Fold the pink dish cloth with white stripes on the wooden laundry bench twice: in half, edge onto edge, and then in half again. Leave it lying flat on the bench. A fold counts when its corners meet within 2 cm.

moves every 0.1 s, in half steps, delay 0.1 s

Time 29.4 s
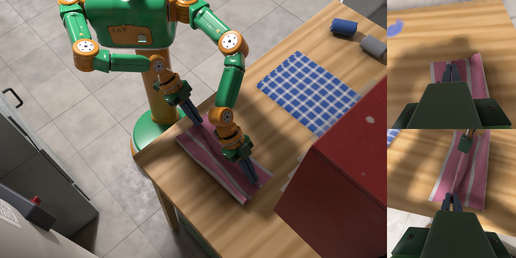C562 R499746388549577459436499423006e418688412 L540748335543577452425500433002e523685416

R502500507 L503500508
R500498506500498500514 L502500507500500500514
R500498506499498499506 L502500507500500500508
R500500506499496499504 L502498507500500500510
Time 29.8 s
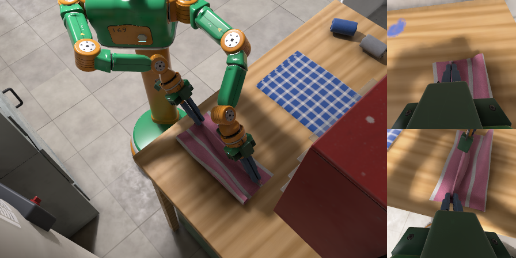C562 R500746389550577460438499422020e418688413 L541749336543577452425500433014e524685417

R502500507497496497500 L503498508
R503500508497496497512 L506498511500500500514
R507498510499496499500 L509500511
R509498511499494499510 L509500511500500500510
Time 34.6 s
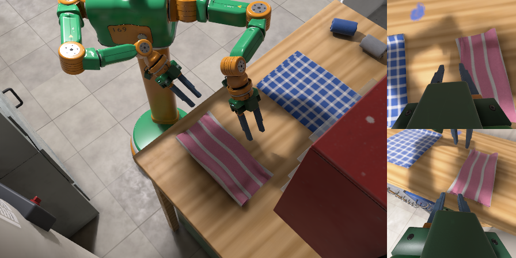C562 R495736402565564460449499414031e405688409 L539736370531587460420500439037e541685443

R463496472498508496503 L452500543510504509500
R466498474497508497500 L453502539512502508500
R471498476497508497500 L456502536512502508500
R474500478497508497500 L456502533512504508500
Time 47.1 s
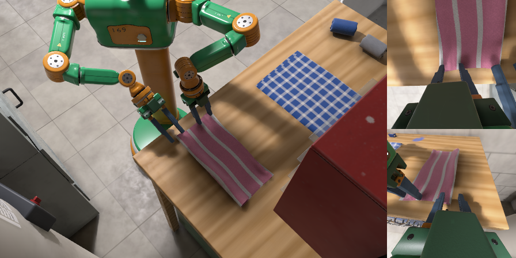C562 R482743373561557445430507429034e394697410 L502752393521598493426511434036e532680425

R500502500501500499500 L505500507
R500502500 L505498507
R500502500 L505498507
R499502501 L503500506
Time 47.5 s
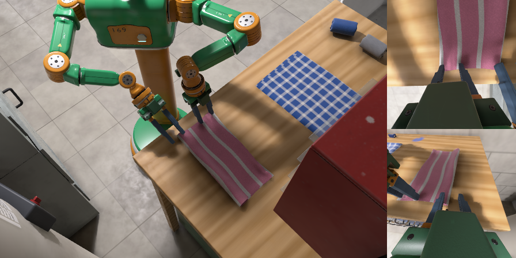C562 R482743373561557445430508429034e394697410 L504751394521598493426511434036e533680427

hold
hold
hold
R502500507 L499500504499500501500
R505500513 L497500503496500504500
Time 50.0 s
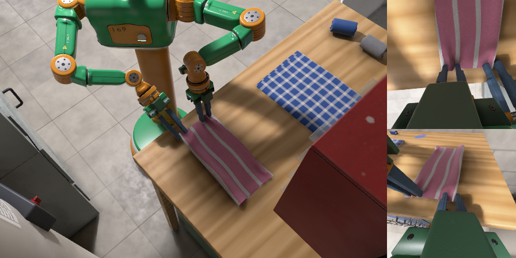C562 R486747378561557445430507429013e398702410 L502752393512598485425499433016e536683432

R502502504500500500496 L494504495500500500494
R503502506 L494504495
R502502504501500501497 L494504495500500500496
R500502506 L494506495
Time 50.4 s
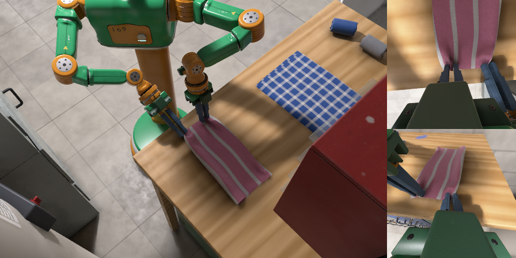C562 R486747379561557445430507429004e398702410 L501752392512598485425499433006e536682430

R500502506500500500504 L494506497
R502502504 L496506499
hold
R499502501503500500497
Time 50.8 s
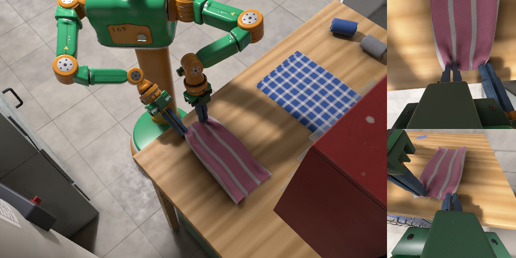C562 R487747379561557445430507429006e399702410 L501752392512598485426499433006e535682430

L497506500500500500490
R499502499500500500500
hold
hold
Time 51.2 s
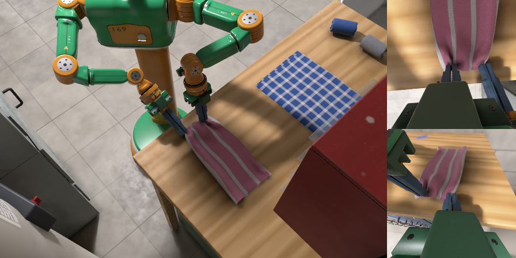C562 R487747379562557445430508429003e399702410 L501752391512598485425499433003e535682430

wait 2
R497498500501500501500 L499500501
R496492499 L497494503500500503500
R494484500501500501500 L496486504502500504500
R493478505501500501500 L495478506
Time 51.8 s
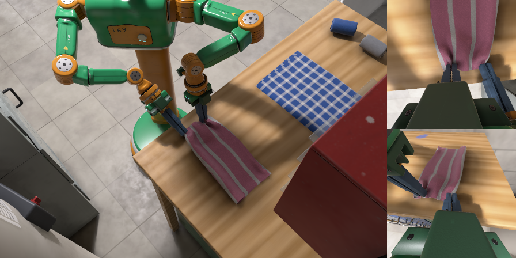C562 R487746379561558446430508429003e398701410 L501751391510598485425498433003e536682431

R492476506503500503500 L493474507501500501500
R492476506 L492476506503500503500
R492478503501500501500 L493478505
R493482502501500501500 L496480504503500503500
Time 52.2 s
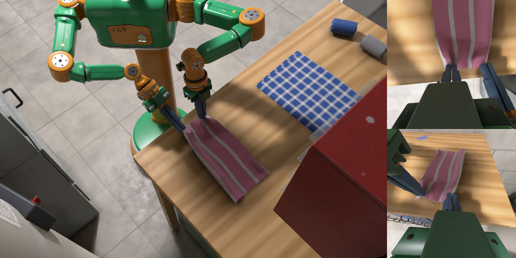C562 R485741380560560447430508429003e397696409 L500746392508599487426498433003e536680431

R493484502503500503500 L496482504
R493486502 L496484504500500503500
R496492502
hold
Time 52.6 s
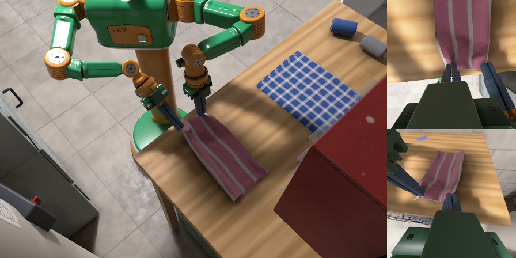C562 R484739379559561448430508429003e396693409 L499743393507599488425497433003e536680432

hold
hold
R494492503500500503500 L496492502
R490484505 L493486505501500501500
R490480505503500503500 L490482507503500503500
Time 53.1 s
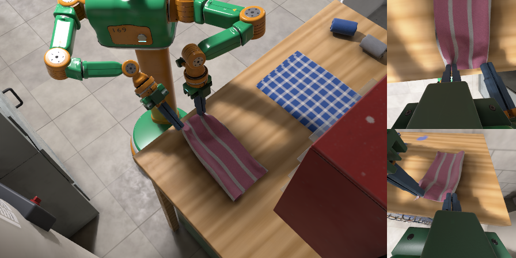C562 R484738379559562448430507429003e396691409 L499742393507599488425497433003e536679432

R492478506503498503500 L490480507503500503500
R490478507504498504500 L489480506504500504500
R490478507504500504500 L490478507504500504500
R492474509504500504500 L489474509504500504500
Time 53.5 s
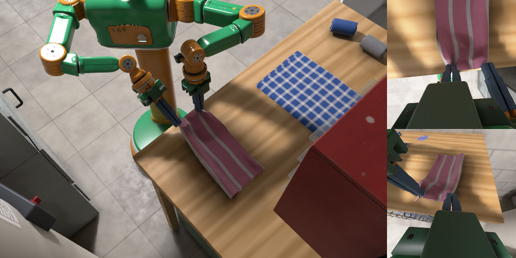C562 R482733380558565450430508429003e395686409 L497738394504599491426497433003e535678432

R492474509504500504500 L488472508503500506500
R488472508504500504500 L488470508503500506500e494482500
R486470506504500504500 L488470508504500504500
R486468509504498504500 L488468508504502504500
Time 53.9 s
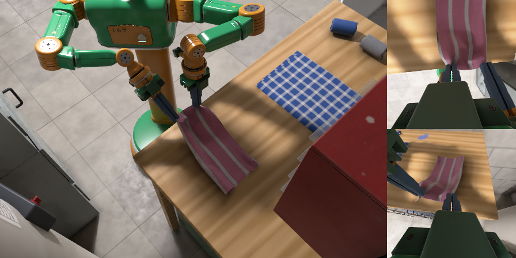C562 R480727381556568452430508429003e394680410 L495732395500600493426495433003e535675432

R486468509506498505500 L489470509504502504500
R486468509505500507500 L490470507503500506500
R488468510503500506500 L490470507505500507500
R489470512504500504500 L489472509506500505500
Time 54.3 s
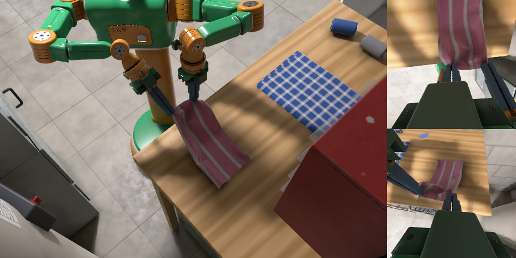C562 R478721383553572455430508429003e393674411 L493726397496600496425495434003e534673432

R491472510506498505500 L488472510504500504500
R490472507506498505500 L486472509504500504500
R490474507504500504500 L486472509504500504500
R489474506503500503500 L489474509504500504500
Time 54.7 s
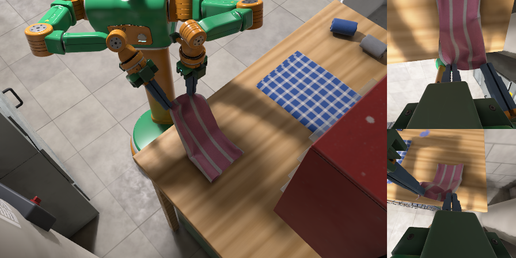C562 R476715384551576459430508429003e392670413 L491720398493600500425495434003e532670431

R489476506503500503500 L489474509503500506500
R489476506504500504500 L490474507
R492478506503500506500 L492476506503500503500
R493480507 L495480506503500503500
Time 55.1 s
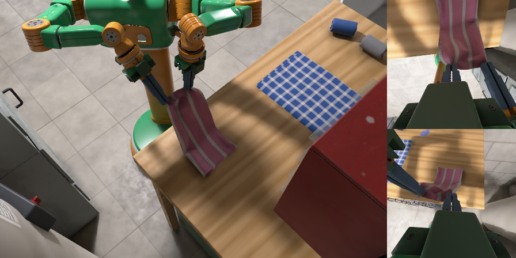C562 R474710385548578461430508429003e392668414 L489714399490599502426494434003e531669431

R493484507501500501500 L495484506503500503500
R493490505
L497496503
R497500503500500500500
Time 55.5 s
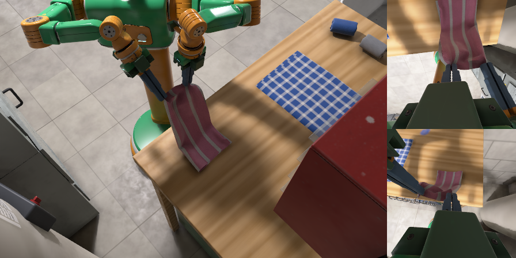C562 R473707386547579462430508429003e392667414 L488712400488599504426494433003e531668430

hold
hold
hold
L499500504
hold
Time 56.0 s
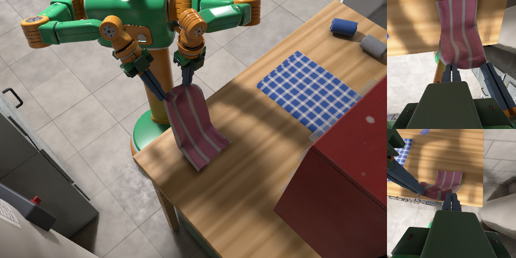C562 R474707386547579462430508429003e392666414 L488712400488599504426494433003e531668430

hold
L497500503
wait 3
R497504500 L496504502
R496510499501500501500 L494510500501500501500
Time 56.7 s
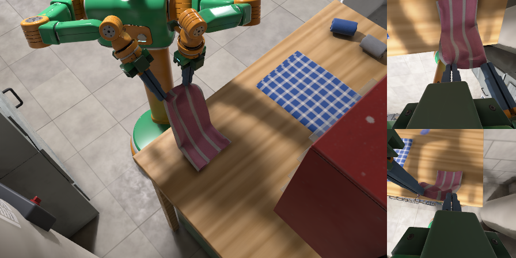C562 R473708386547579462430508429003e392667414 L488712400488599504426494433003e531668430

R494514497503500503500 L494516497503500503500
R496518499 L494516495502500504500
R497520497503500503500 L493516496502500504500
R496518499 L493518499503500503500
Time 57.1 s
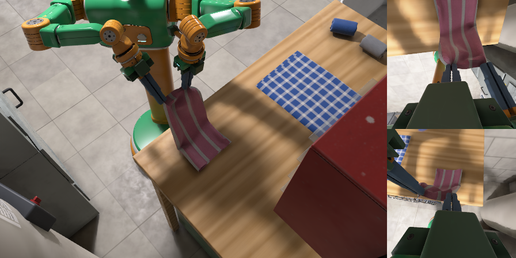C562 R473711385546581463430508429003e392668413 L487715399486599506426493433003e531670430

R494520497503498503500 L496520499504500504500
R494522497502498504500 L496522496
R496524496502500504500 L497522494503500503500
R497524494503500503500 L497524492504502504500
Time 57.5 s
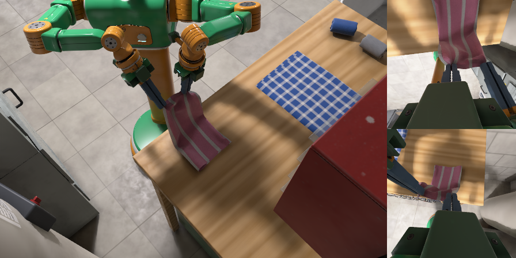C562 R472716384544583465430507429003e393670413 L487720398484598509426494433003e531672429

R498524493503500503500 L498524490506502505500
R501526493503500503500 L501526490506500505500
R504526490 L505524488504500504500
R507526487501500501500 L508524486503500506500e500506497
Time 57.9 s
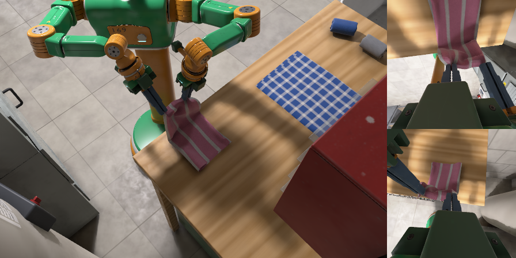C562 R473722382543584467430508429003e394673411 L487726395480597514425494434003e531675427

R508526486 L509526484506500505500
R509526484501500501500 L511524483506500505500
R511524480501500501500 L512524484504500504500
R512524478501500501500 L514526485504500504500
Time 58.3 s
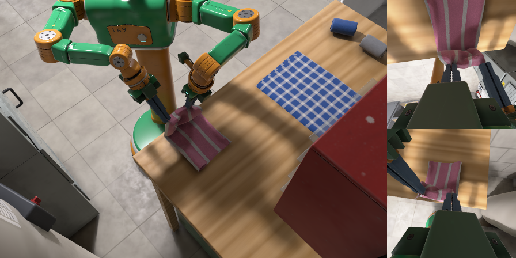C562 R475727377541586469430508429003e398677410 L489731392476595518426494434003e531676425

R512522481500500503500 L512526487504500504500
R512520484 L511522485504500504500
R509518484 L509518484504500504500
R508520486 L509518484504500504500
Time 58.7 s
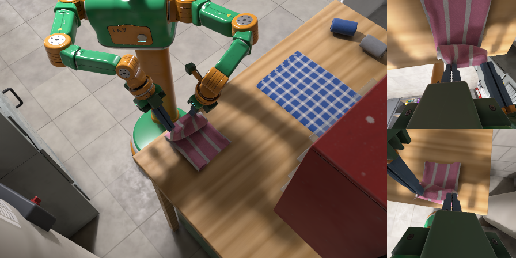C562 R478732373540586469430507429003e403680410 L492736388472593523426494433003e529679423

R508518488499502499500 L508518486503500506500
R509516490 L508516486503500506500
R511514488 L508514486503500503500
R511514488 L509514487503502503500
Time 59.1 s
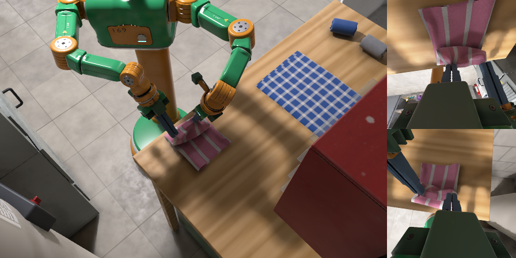C562 R481736370540586469429507430003e407683410 L494739385469591526426494433003e527681420

R509512490499502499500 L508514488503502503500
R508512488 L508514491503500503500
R507510490 L507512493
R507510493 L507508493501500501500
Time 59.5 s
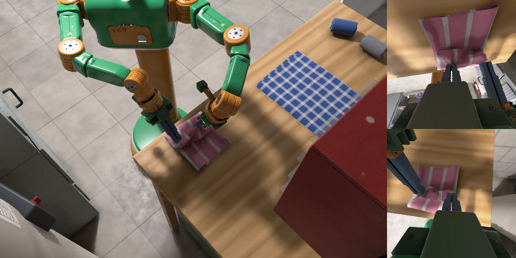C562 R483739367540586468429508430003e410685410 L496742382467590529425494434003e524683417

R505508494 L505508494501500501500
R506506497 L504506496501500501500
R503502500499500499500
L500500503500500500500
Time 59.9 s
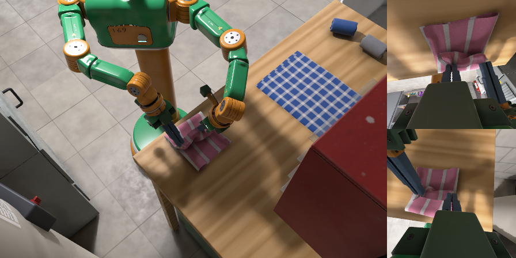C562 R485740366541586468429507430003e413687411 L498744381466589530425494434003e522684415

hold
hold
R500500503499500499500 L500500503
R503500500497498497500 L501500501500498500500
R508500497496496496500 L504500501500496500500
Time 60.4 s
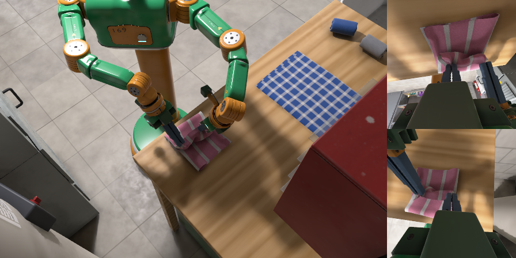C562 R485740366541585467429508430003e412687411 L498744381466589530426494434003e522685415

R510498495494496495500 L507498501500496500500
R511498497494496495500 L509498502500496500500
R511500497494494495500 L507500501500496500500
R511500497493494493500 L509500502501494499500
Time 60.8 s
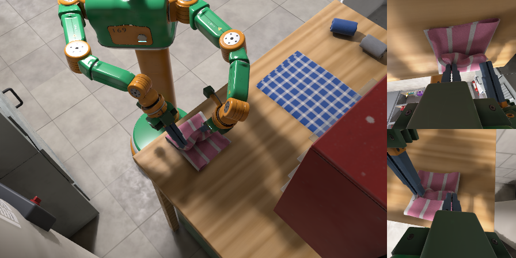C562 R488740364545583466432507427003e413688411 L500744380464589529428493431003e522685415

R511500497493496493500 L507500504501494499500
R508500497494496495500 L506500503
R510500498494496495500 L504500501500496500500
R510498498494496495500 L503502503500496500500
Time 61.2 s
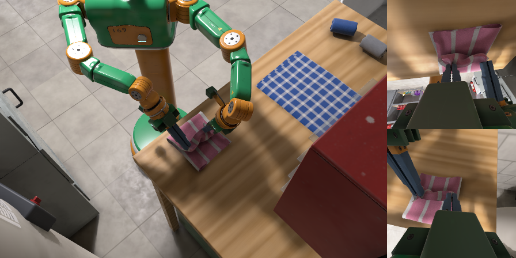C562 R490740363549579464434507425003e414690411 L502744380464589529430494429003e522685415

R507500501496496496500 L503502506
L500500506499498499500
hold
hold
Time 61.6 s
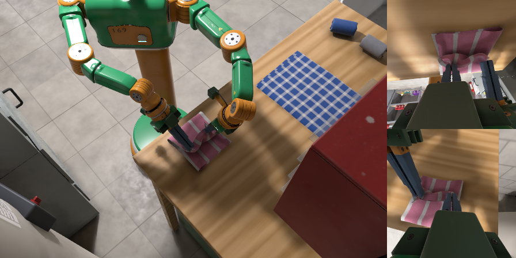C562 R492740362552577463436506423003e414691411 L503744379463589528431494427003e523685416

R497498503
hold
L499500504
hold
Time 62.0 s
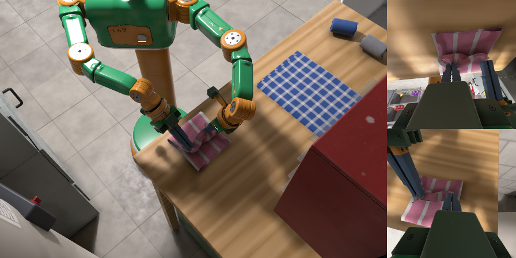C562 R492740362552577463436506423003e414691411 L503744380463589528431494427003e523685416

hold
hold
R497498506 L497498506
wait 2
R496500504
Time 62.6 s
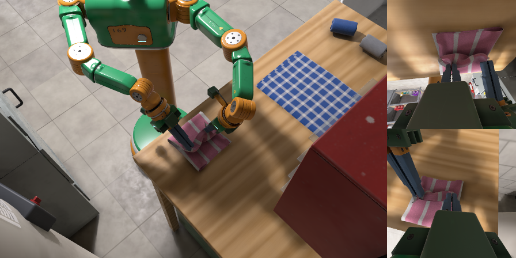C562 R492740363552577463436506423003e414690411 L503744380463589528431494427003e523685416

hold
hold
R499498501499500499500 L500498503
R499498499499500499515 L503498503499500499514
R499498499499500499507 L503498503499500499506
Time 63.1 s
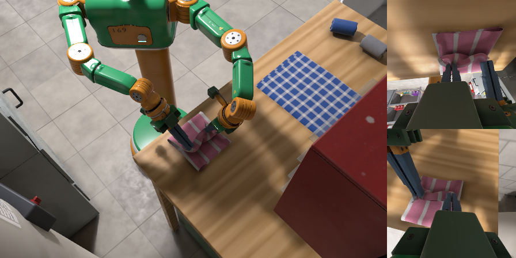C562 R492740362552577463436506423003e414691411 L503744380463589528431494427003e523685416

R497498497497500497507 L503498503497500497508
R497498497 L501498501497500497500
R498496496497500497508 L503498500497500497512
R500496494497500497500 L504496498497500497500
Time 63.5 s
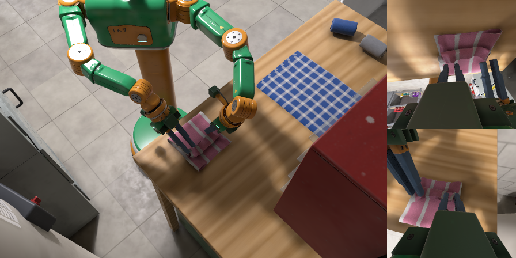C562 R492740361553576462436506423022e414691411 L504744379464590526431494428021e523685416

R501496493496500496504 L507496498496500496504
R503496494496500496500 L507496498496500496500
R503496494496502496500 L506496497496498496500
R504496496497502494500 L504496496496498496500
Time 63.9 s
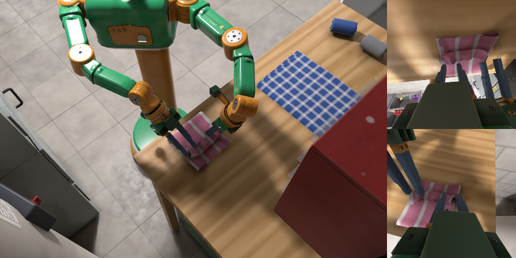C562 R493739359555573460436506423026e414692411 L506743378467591524431494428025e523684416

hold
R500498503 L499498501
R497498503499500499500
hold
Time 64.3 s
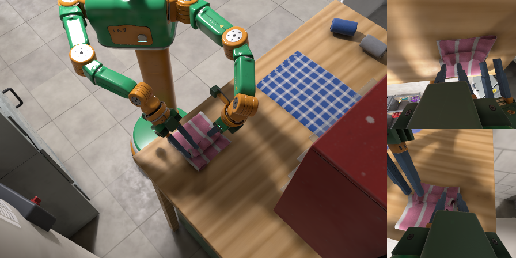C562 R494739358556572459436506423026e415692411 L507743377468592522432493427025e523684416

hold
R492498512 L495500509497502494500
R485496519499502501503 L491500516494502492503
R480494525496504502500 L485498522491502489500
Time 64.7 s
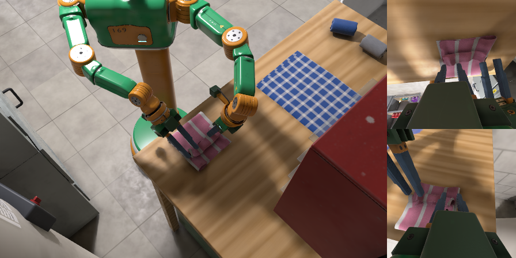C562 R493739359556571458436506423026e412691411 L507743377470593521431494428026e526683418

R480496528497504500504 L482496522490502488500
R480498528 L481498521490502488500
R481502526499504501500 L480500519490502488503
R484502526497504503500 L481502518489502485500
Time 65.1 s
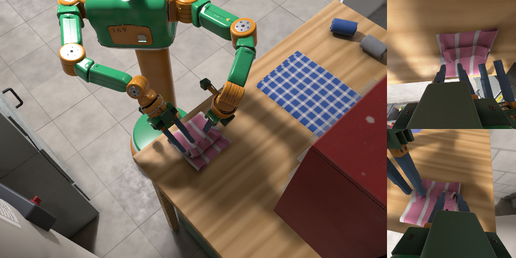C562 R490738363555571456434504425030e406689409 L504743381479597514430495429031e531681424

R484502526497504503503 L482502519488502483500
R484508529 L485504519488504483500
R486516530497502503500 L487506518489504485500e503488508
R490522526497502503500 L487512518489504485500
